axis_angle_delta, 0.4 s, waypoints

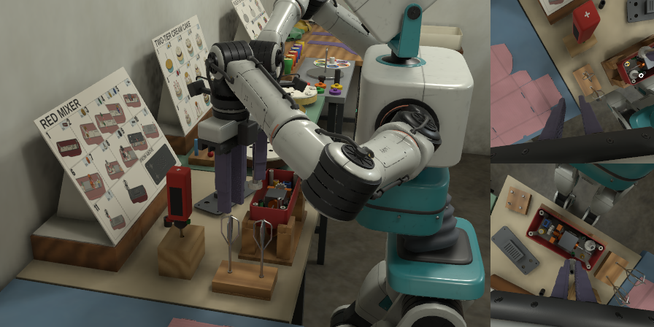R 345 95 998, 1 0 -100, -37 93 -1, 12. L 348 332 1047, 0 0 -100, -35 -94 0, 30. Base. Camera 114 1247 1549, 20 -89 -41, -97 -23 1

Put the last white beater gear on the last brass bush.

right position: -1.9 2.5 -1.3; rotation: 0.13 0.05 -0.99 2.5; gripper: 0.0
left position: 0.0 0.0 0.0; rotation: -0.30 -0.95 -0.08 0.2
base: -0.1 0.0 0.0
